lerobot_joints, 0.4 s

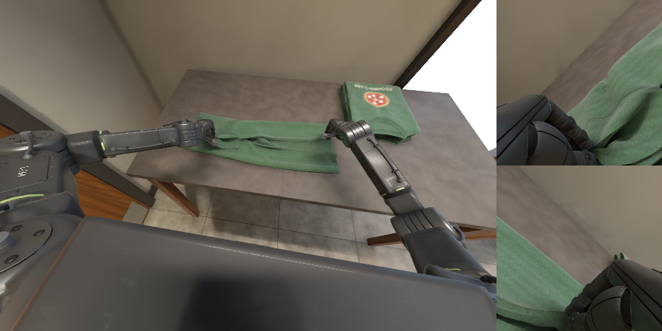R joints 34 35 -38 84 21 -52 34, 640 -249 40, 20 0 -98, 98 0 20, 0, tips 12 33 106, 18 43 106, 3 42 106, -10 38 102, -24 40 92. L joints 61 58 -89 110 16 -53 79, 544 232 55, 20 0 -98, -98 1 -20, 0, tips 14 -30 105, 19 -43 106, 4 -43 106, -10 -39 103, -23 -40 92. Torso joints 754. Base. Camera 120 11 588, 50 8 -86, 16 -99 0
{"right_j1.pos": 34.0, "right_j2.pos": 35.0, "right_j3.pos": -37.6, "right_j4.pos": 84.2, "right_j5.pos": 21.1, "right_j6.pos": -51.7, "right_j7.pos": 33.9, "right_grip.pos": 0, "right_thumb_x.pos": 12.1, "right_thumb_y.pos": 32.8, "right_thumb_z.pos": 105.6, "right_index_x.pos": 17.9, "right_index_y.pos": 43.1, "right_index_z.pos": 105.8, "right_middle_x.pos": 3.1, "right_middle_y.pos": 42.1, "right_middle_z.pos": 106.0, "right_ring_x.pos": -10.3, "right_ring_y.pos": 38.3, "right_ring_z.pos": 101.8, "right_little_x.pos": -23.6, "right_little_y.pos": 40.1, "right_little_z.pos": 91.9, "left_j1.pos": 60.7, "left_j2.pos": 58.4, "left_j3.pos": -89.0, "left_j4.pos": 110.4, "left_j5.pos": 16.2, "left_j6.pos": -53.0, "left_j7.pos": 79.2, "left_grip.pos": 0, "left_thumb_x.pos": 13.5, "left_thumb_y.pos": -30.4, "left_thumb_z.pos": 105.2, "left_index_x.pos": 18.6, "left_index_y.pos": -43.1, "left_index_z.pos": 105.7, "left_middle_x.pos": 3.8, "left_middle_y.pos": -43.1, "left_middle_z.pos": 105.8, "left_ring_x.pos": -10.1, "left_ring_y.pos": -38.6, "left_ring_z.pos": 102.8, "left_little_x.pos": -23.2, "left_little_y.pos": -40.3, "left_little_z.pos": 92.2, "t1.pos": 754.1, "forward.pos": 0.0, "left.pos": 0.0, "turn_left.pos": 0.0}

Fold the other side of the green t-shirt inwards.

{"right_j1.pos": 34.1, "right_j2.pos": 35.1, "right_j3.pos": -37.2, "right_j4.pos": 84.4, "right_j5.pos": 20.8, "right_j6.pos": -51.2, "right_j7.pos": 34.1, "right_grip.pos": 0, "right_thumb_x.pos": 14.5, "right_thumb_y.pos": 55.3, "right_thumb_z.pos": 96.5, "right_index_x.pos": 16.2, "right_index_y.pos": 28.7, "right_index_z.pos": 99.8, "right_middle_x.pos": 3.7, "right_middle_y.pos": 36.4, "right_middle_z.pos": 103.2, "right_ring_x.pos": -10.2, "right_ring_y.pos": 38.6, "right_ring_z.pos": 102.2, "right_little_x.pos": -23.5, "right_little_y.pos": 40.8, "right_little_z.pos": 91.9, "left_j1.pos": 61.3, "left_j2.pos": 58.6, "left_j3.pos": -88.3, "left_j4.pos": 110.6, "left_j5.pos": 16.2, "left_j6.pos": -52.9, "left_j7.pos": 79.0, "left_grip.pos": 0, "left_thumb_x.pos": 15.1, "left_thumb_y.pos": -52.1, "left_thumb_z.pos": 96.4, "left_index_x.pos": 16.6, "left_index_y.pos": -31.3, "left_index_z.pos": 100.6, "left_middle_x.pos": 4.0, "left_middle_y.pos": -37.0, "left_middle_z.pos": 102.5, "left_ring_x.pos": -10.0, "left_ring_y.pos": -38.2, "left_ring_z.pos": 102.6, "left_little_x.pos": -23.0, "left_little_y.pos": -41.1, "left_little_z.pos": 92.1, "t1.pos": 754.1, "forward.pos": -0.1, "left.pos": -0.1, "turn_left.pos": 0.0}
